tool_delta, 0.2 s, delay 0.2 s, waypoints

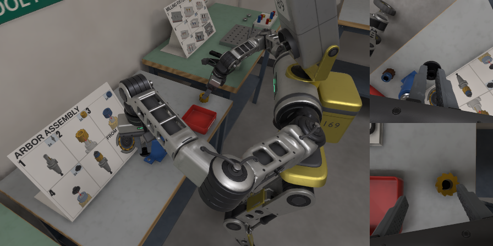R 114 754 1002, -37 91 17, 27 -6 96, 78. L -111 564 476, 0 100 0, -99 0 -17, 15. Base. Camera 1642, 1 70 72, 100 -1 0

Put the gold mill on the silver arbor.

R494520507486508532500 L500500500500501500485 B499500500
